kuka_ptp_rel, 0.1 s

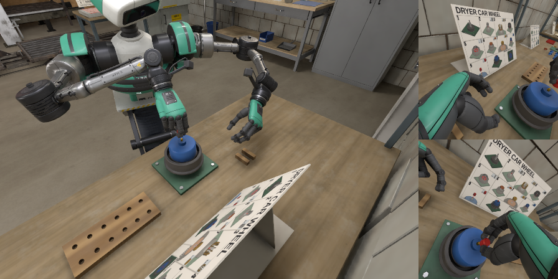R joints 97 20 -75 108 57 -96 75, 476 50 1037, 0 -1 -100, 99 11 0, 9, tips 15 34 124, 25 58 126, 6 58 125, -10 42 56, -22 42 50. L joints 65 81 -60 106 123 -43 13, 509 232 993, -12 -73 -67, -99 17 0, 46, tips 15 -17 124, 24 -77 125, 6 -77 125, -10 -40 66, -22 -39 60. Torso joints 231. Base. Camera 986 -66 1471, -67 29 -68, 40 92 0

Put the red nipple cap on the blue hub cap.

R: PTP_REL {A1 -0.10, A2 -0.25, A3 -0.14, A4 -0.05, A5 -0.18, A6 -0.02, A7 0.20}
R: GRIP(0.0)
L: PTP_REL {A1 -0.06, A2 0.07, A3 0.01, A4 -0.03, A5 0.17, A6 0.00, A7 -0.17}
